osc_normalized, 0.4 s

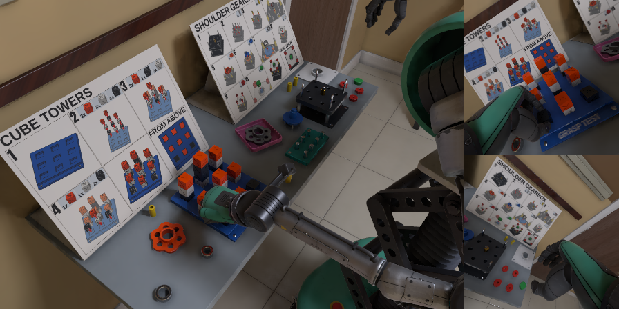R 431 -172 1034, 10 2 -100, 97 22 10, 40, tips 15 19 124, 21 74 125, 4 74 125, -12 75 122, -27 77 109. L 273 461 830, 16 -13 -98, -94 -32 -11, 11, tips 15 -28 124, 15 -64 125, 6 -45 63, -10 -42 56, -22 -42 51. Camera -134 738 1519, 57 -41 -71, -58 -82 1

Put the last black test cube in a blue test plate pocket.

[0.000, 0.000, 0.000, 0.000, 0.000, 0.000, 0.16, 0.000, 0.000, 0.000, 0.000, 0.000, 0.000, 0.000, 0.000, 0.000, 0.000, 0.000, 0.000, 0.000, 0.000, 0.000, -0.002, 0.001, 0.015, 0.000, 0.000, 0.000, 0.67, -0.001, 0.049, 0.007, -0.004, -0.051, 0.008, 0.000, 0.000, 0.000, 0.002, 0.006, 0.000, 0.000, 0.000, 0.000]
